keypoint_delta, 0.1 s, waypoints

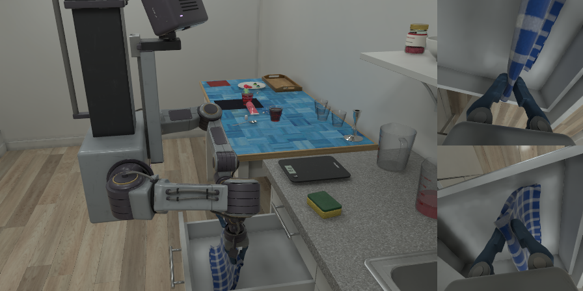R 47 796 896, 5 100 0, -99 5 -15, 3. L 18 795 1081, 5 100 1, -99 5 -16, 4. Base. Camera 1546, -1 41 91, 100 1 0

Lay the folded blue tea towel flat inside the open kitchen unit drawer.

R552551507508498501517500503 L551551509518500501509499500 B500500500
